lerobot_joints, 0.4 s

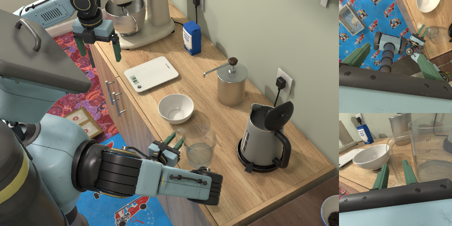R joints 32 36 -91 92 -48 -84 -62, 461 -224 875, 96 -26 -14, -26 -97 0, 32. L joints 101 8 -70 82 98 -112 78, 422 -7 1284, 0 0 -100, 0 -100 0, 110. Torso joints 405. Camera -395 -546 2056, 62 25 -75, 30 -95 -7
{"right_j1.pos": 32.1, "right_j2.pos": 35.7, "right_j3.pos": -91.4, "right_j4.pos": 92.3, "right_j5.pos": -48.3, "right_j6.pos": -83.6, "right_j7.pos": -61.7, "right_grip.pos": 29, "left_j1.pos": 100.9, "left_j2.pos": 7.6, "left_j3.pos": -70.1, "left_j4.pos": 81.9, "left_j5.pos": 98.4, "left_j6.pos": -112.4, "left_j7.pos": 77.9, "left_grip.pos": 100, "t1.pos": 405.1}

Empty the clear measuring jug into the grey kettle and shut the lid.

{"right_j1.pos": 32.5, "right_j2.pos": 35.5, "right_j3.pos": -91.1, "right_j4.pos": 91.5, "right_j5.pos": -47.9, "right_j6.pos": -82.7, "right_j7.pos": -61.6, "right_grip.pos": 29, "left_j1.pos": 100.9, "left_j2.pos": 7.6, "left_j3.pos": -70.1, "left_j4.pos": 81.9, "left_j5.pos": 98.4, "left_j6.pos": -112.4, "left_j7.pos": 77.9, "left_grip.pos": 100, "t1.pos": 405.1}
